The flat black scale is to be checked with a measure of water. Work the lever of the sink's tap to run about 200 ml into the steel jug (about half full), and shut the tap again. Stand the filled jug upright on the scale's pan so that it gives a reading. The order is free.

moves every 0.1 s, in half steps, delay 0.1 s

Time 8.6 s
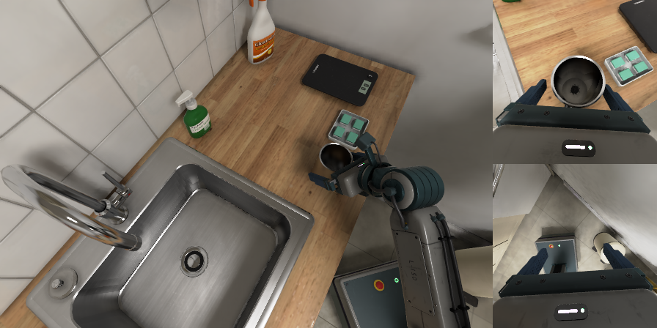C565 R701649326500600500597500524110e721625243 L550638314469577556588500548110e580622198

hold
hold
L502498499501500502460
L502498499501500502460
L502498499500500500460
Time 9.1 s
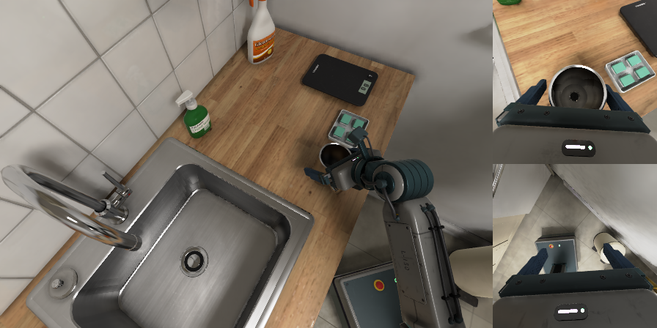C565 R701649326500600500597500524110e721625243 L548638317469577556588500548110e580622201

hold
L500496497502500499460
L500496497502500499460
L500498497500500500490
L500498497500500500490
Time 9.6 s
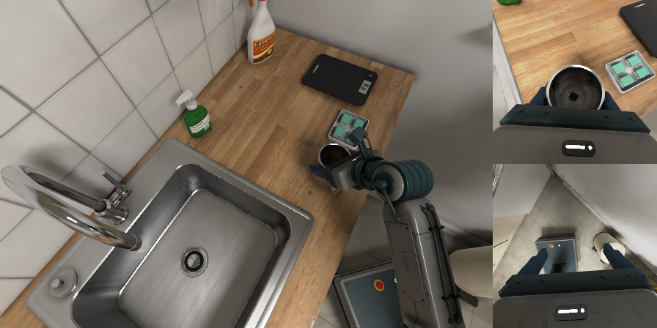C565 R701649326500600500597500524110e721625243 L548638318469577556588500548079e579622201

L502498499500500500490
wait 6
L496482495
L490462493
L476432488501498502500
L460412479500496500500
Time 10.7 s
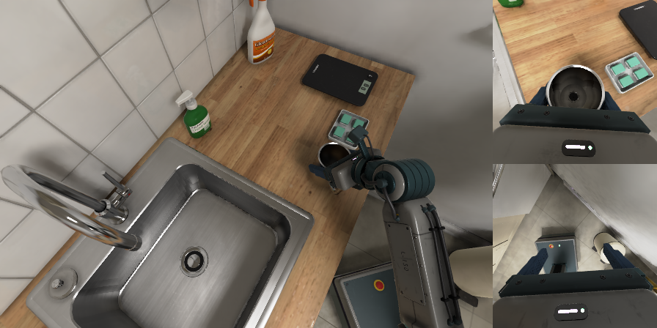C565 R701649326500600500597500524110e721625243 L547636317469577556588500548079e578622201

L431416466500490500500
L403436454500486500500
L380464444500480500500
L368482437500476500500
L364492435500474500500
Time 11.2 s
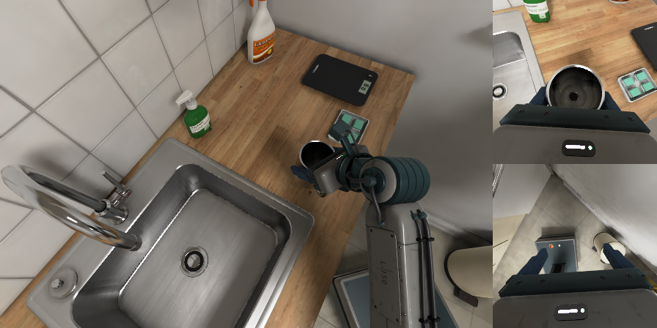C565 R701649326500600500597500524110e721625243 L531624310465577554583500555079e557613196

L363494437501474502500
L364496435500474503500
L364496435500474503500
L364498435498474501500
L364502435500474500500
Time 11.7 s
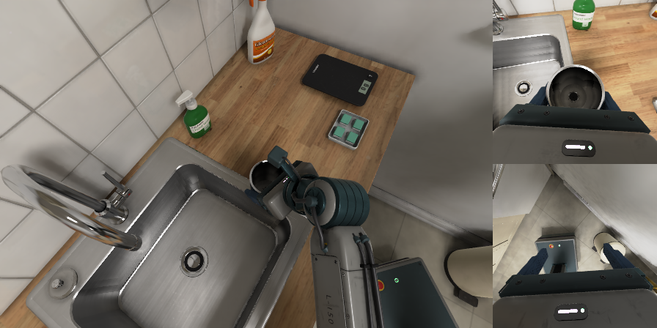C565 R701649326500600500597500524110e721625243 L503624297456577546572500569079e534593183

L367516433500474500500
L374530431500474500500
L384550431501476502500
L393568434501478502500
L404586436498480501500
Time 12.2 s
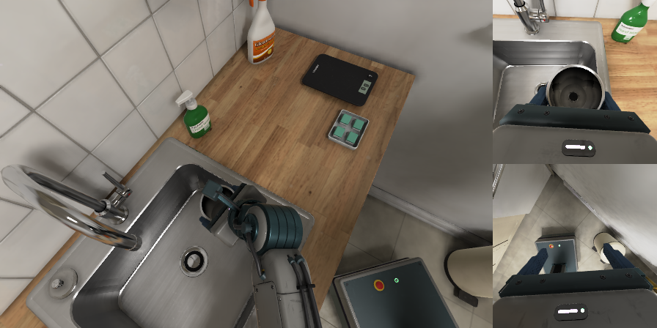C565 R701649326500600500597500524110e721625243 L479629286449577539560500580079e523576176

L414598439498480501500
L421606439498482501500
L425608441500482500500
L425610441500482500500
L429608443500482500500
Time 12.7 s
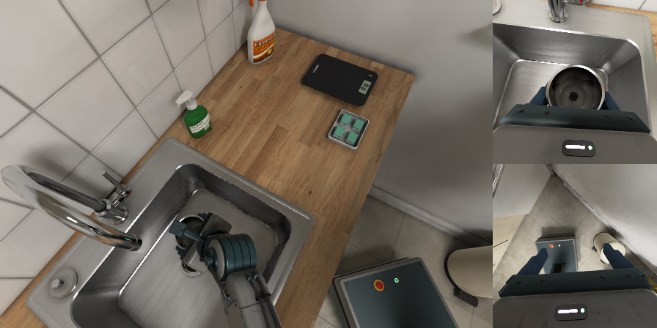C565 R701649326500600500597500524110e721625243 L459651273444577531548500588079e527583176

L438604449500486500500
L448594456500490503500
L461576467
L475558476
L489534488
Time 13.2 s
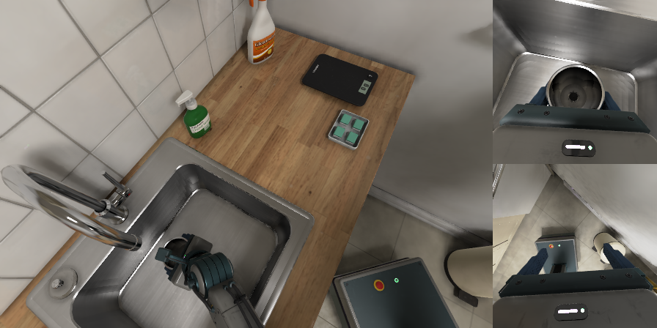C565 R701649326500600500597500524110e721625243 L447670264441576526541500591079e533592184

L498514494500500500500
hold
hold
hold
hold
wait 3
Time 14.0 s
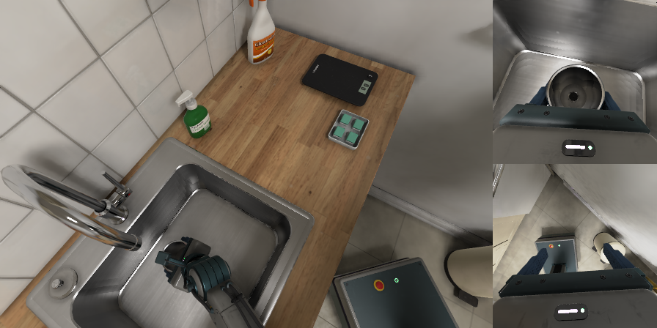C565 R701649326500600500597500524110e721625243 L446674263441576526541500591079e534594187

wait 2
L503500498
L503504498
L503508498
L502508499
L502508499
L503508500
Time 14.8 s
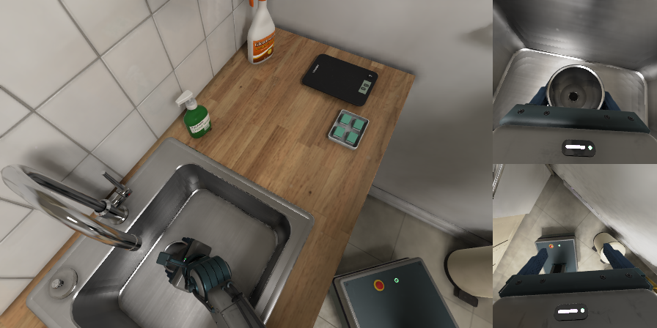C565 R701649326500600500597500524110e721625243 L446675262441577526541500591079e535595188

L503510498
L503510498
L503510498
L503510498
L503510498
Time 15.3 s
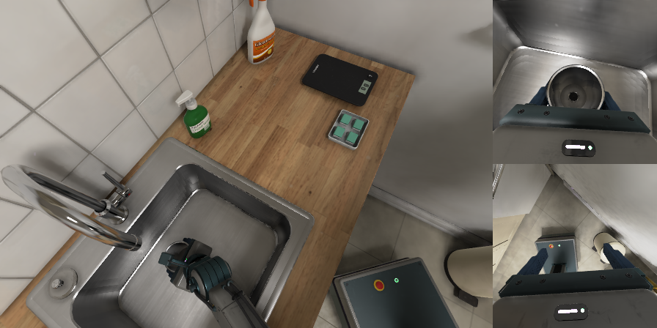C565 R701649326500600500597500524110e721625243 L446678263441576526541500591079e536596190

L503508500
L503508500
L503508500
L503510498
L503512498
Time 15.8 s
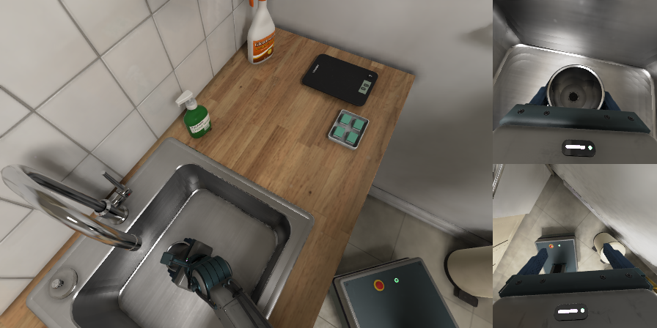C565 R701649326500600500597500524110e721625243 L445681263441576526541501591079e537597193

L503494498
hold
hold
hold
hold
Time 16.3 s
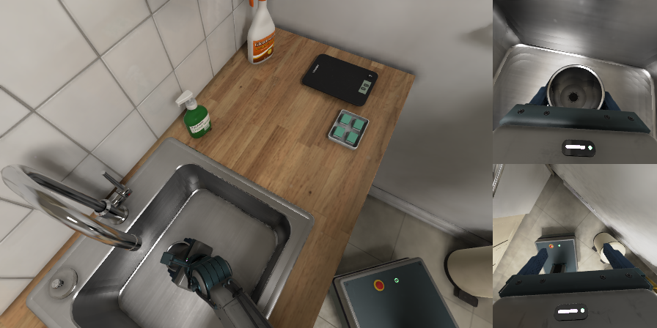C565 R700649326500600500597500524110e721625243 L445681263441576526541500591079e537597193

hold
L503496498500500500531
hold
hold
hold
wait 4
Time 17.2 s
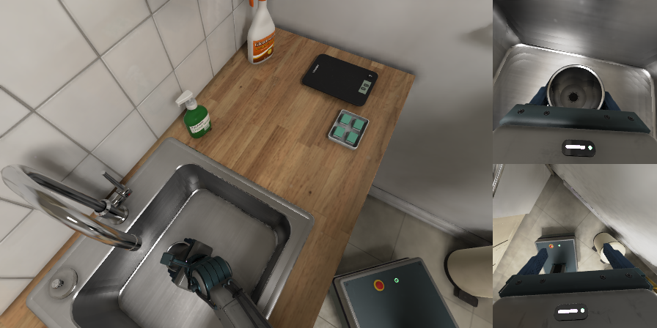C565 R701649326500600500597500524110e721625243 L446681263441576526541500591079e537597193

hold
hold
L503490498
L506474498
L508452497
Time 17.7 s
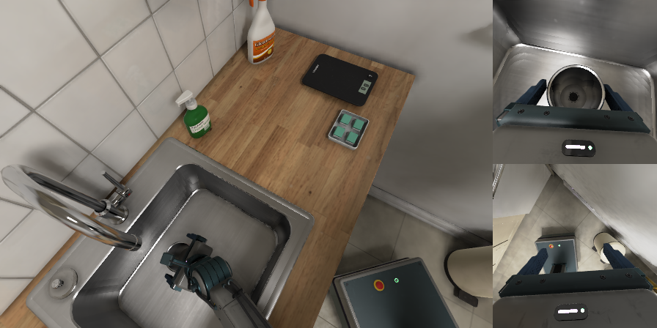C565 R701649326500600500597500524110e721625243 L446681263441577526541500591110e537597193

L509420496
L512394499
L516374508501498502500
L518368529501496509500
L519376558503494515500
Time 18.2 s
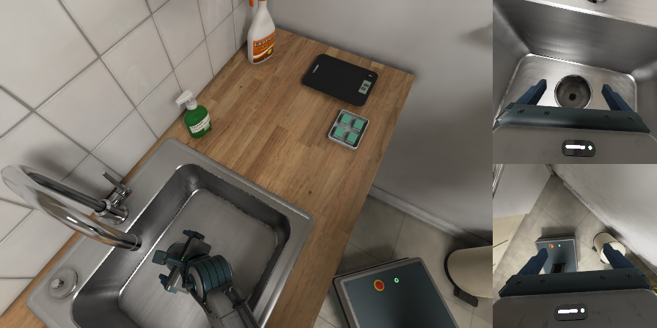C565 R701649326500600500597500524110e721625243 L447664263440576526540500592110e532590182

L517386584504492522500
L508392600504490526500
L494392601506488528460
L472390594506488528460
L452388584504488526460
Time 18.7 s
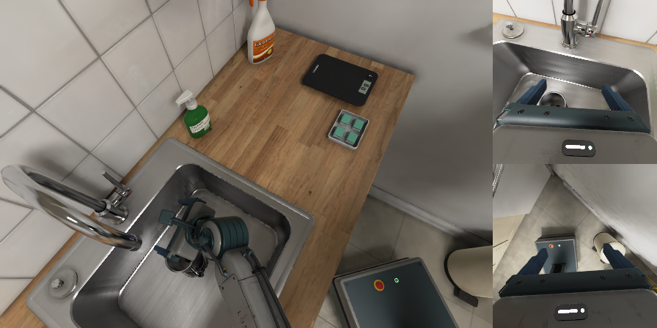C565 R701649326500600500597500524110e721625243 L448642280428565523534504594110e530589186

L432388574503490525460
L423394564503490525460
L421400555504492522466
L430412546504494519500
L444430535503494515500
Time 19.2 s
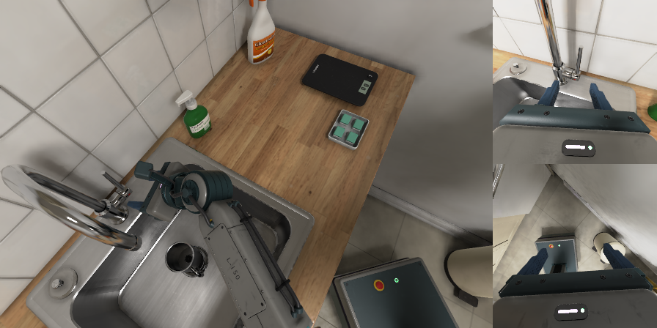C565 R701649326500600500597500524110e721625243 L436623293418553520527506596059e530590205

L462448523501496512500
L481468511
hold
hold
hold
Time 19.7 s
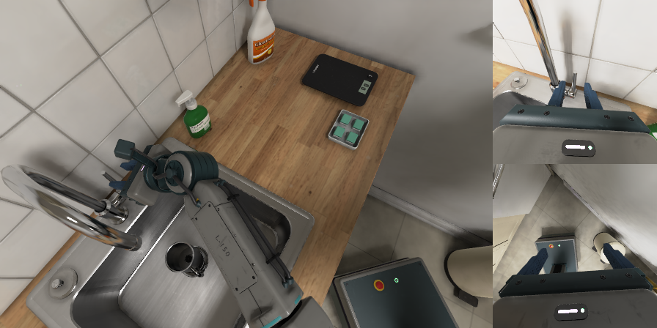C565 R701649326500600500597500524110e721625243 L428614298414547518524507597036e529587214

hold
L491502501
L480508502
L463516507
L453522510
L445526510
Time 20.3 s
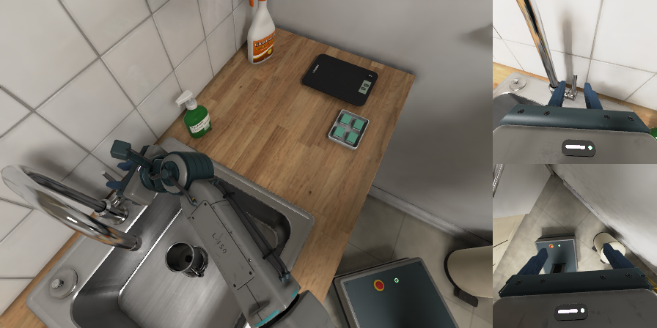C565 R701649326500600500597500524110e721625243 L426615298414547518524507597036e529586218

L445526510
L453520507
L465516506
hold
hold
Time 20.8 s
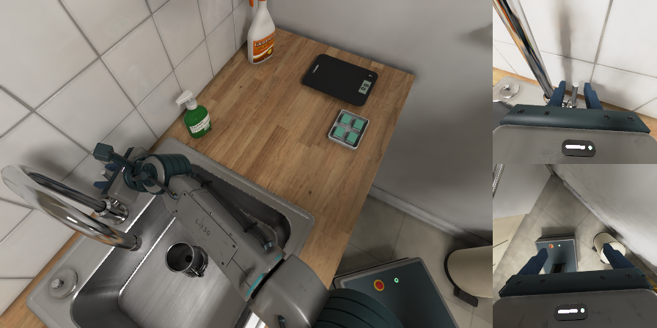C565 R701649326500600500597500524110e721625243 L414621301414547518524507597036e529581231

hold
L502496496500500500464
hold
hold
hold
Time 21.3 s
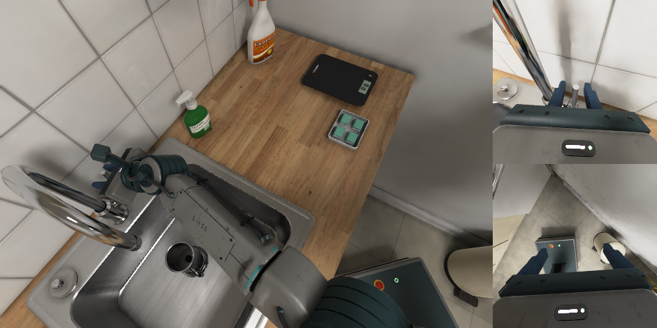C565 R701649326500600500597500524110e721625243 L413622301414547518524507597035e529579233

L503494498
hold
L505494496502500503500
L511492492509500516500
L521490485516498528500
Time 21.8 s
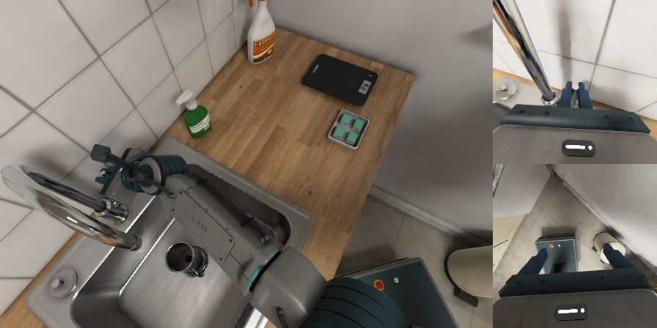C565 R701649326500600500597500524110e721625243 L413622301414547519524506597011e529579233

L529490479524500540500
L532492477527500544500
L535494477528500546500
L535498477527500544500
L535500477527500544500
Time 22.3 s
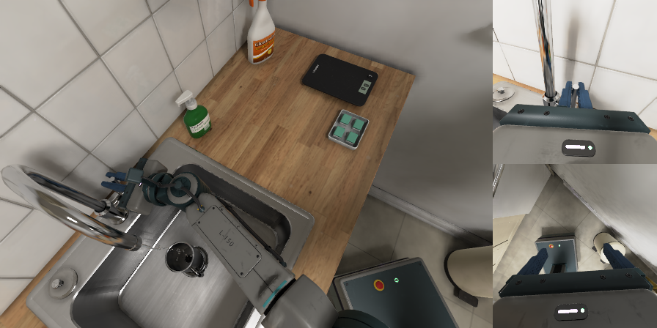C565 R701649326500600500597500524110e721625243 L418621298404518523523497597011e532589223

L534502478526502543500
L525502484520502530500
hold
L510498493505500506500
hold
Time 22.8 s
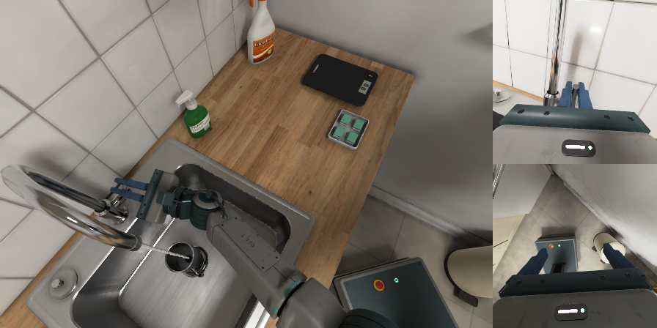C565 R701649326500600500597500524110e721625243 L422622295403493525525489596011e537594223

L505498494
hold
hold
hold
hold
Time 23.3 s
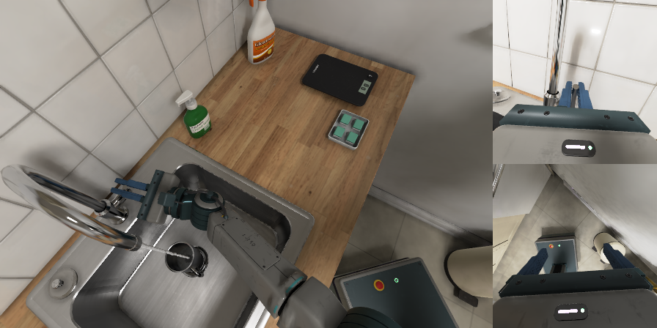C565 R701649326500600500597500524110e721625243 L422622295403492524525489596011e537594223

hold
hold
hold
hold
hold
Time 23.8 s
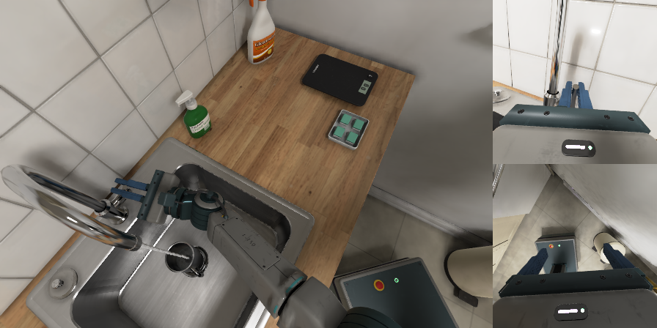C565 R701649326500600500597500524110e721625243 L422622295403492524525489596011e537594223

hold
hold
hold
hold
hold
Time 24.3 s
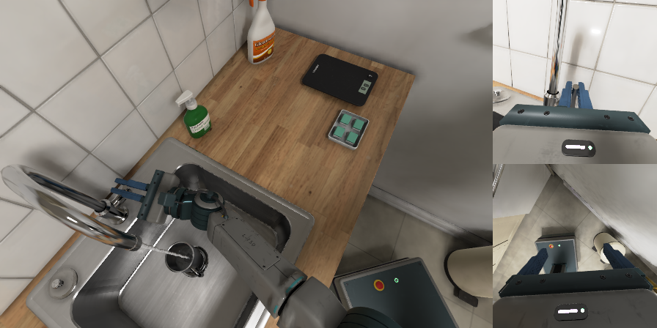C565 R701649326500600500597500524110e721625243 L422622295403492524525489596011e537594223

hold
hold
hold
hold
hold
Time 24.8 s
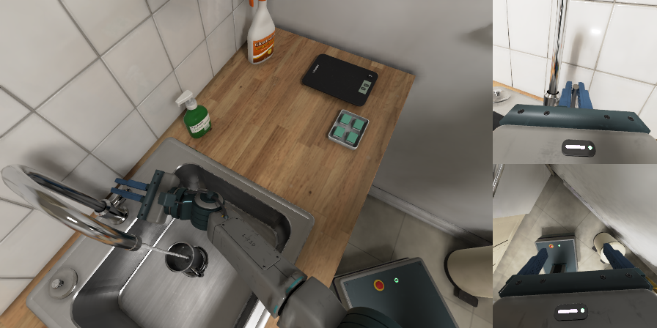C565 R701649326500600500597500524110e721625243 L422622295403492524525489596011e537594223

hold
hold
hold
L502496496499500496500
L494494499491500484500
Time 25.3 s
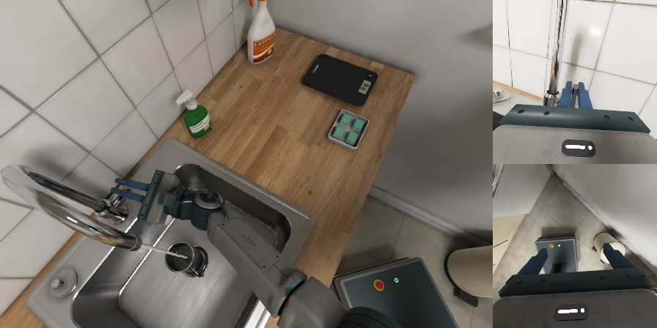C565 R701649326500600500597500524110e721625243 L422622295403492524525489596011e537594223

L485492506483500470500
L475490510476500460500
L473490514472500458500
L472492516471502457500
L472494516471502457500
